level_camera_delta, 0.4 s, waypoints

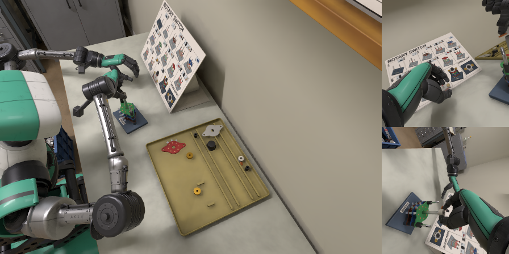R -237 647 601, 39 86 33, -56 -6 82, 6, tips 16 33 124, 16 63 125, 6 45 63, -10 43 56, -22 42 51. L -235 728 778, 64 75 -16, -77 63 -14, 20, tips 15 -30 124, 21 -64 125, 4 -65 125, -12 -65 122, -27 -67 109. Base. Camera 806, 2 82 58, 100 -2 0

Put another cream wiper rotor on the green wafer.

R500501499501500499494t501511497i501491497m500500500r500500500l500500500 L500500500500500500501t500500500i500500500m500500500r500500500 B500500500
